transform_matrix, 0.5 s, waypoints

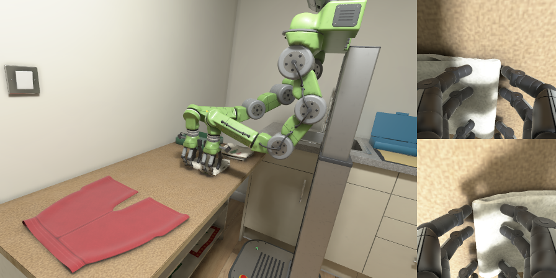R 498 160 32, 0 -11 -99, -6 -99 11, 39, tips 18 -28 147, 18 28 147, -18 28 147, -18 -28 147. L 382 167 32, 0 -10 -99, 5 99 -10, 40, tips 18 28 147, 18 -28 147, -18 -28 147, -18 28 147. Base. Camera -35 1065 466, 43 -86 -28, -88 -47 10
right matrix: 0.998 -0.055 -0.001 0.498 -0.055 -0.993 -0.109 0.160 0.005 0.109 -0.994 0.032; gripper: 0.039; thumb: 0.018 -0.028 0.147; index: 0.018 0.028 0.147; middle: -0.018 0.028 0.147; ring: -0.018 -0.028 0.147
left matrix: -0.999 0.049 0.003 0.382 0.049 0.993 -0.105 0.167 -0.008 -0.105 -0.994 0.032; gripper: 0.040; thumb: 0.018 0.028 0.147; index: 0.018 -0.028 0.147; middle: -0.018 -0.028 0.147; ring: -0.018 0.028 0.147
base: 0.000 0.000 0.000

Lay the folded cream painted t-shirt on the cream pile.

right matrix: 0.998 -0.056 0.000 0.498 -0.056 -0.994 -0.099 0.159 0.005 0.099 -0.995 0.015; index: 0.018 0.027 0.147
left matrix: -0.999 0.050 0.003 0.381 0.049 0.993 -0.105 0.167 -0.008 -0.104 -0.995 0.026; middle: -0.018 -0.027 0.147; ring: -0.018 0.027 0.147
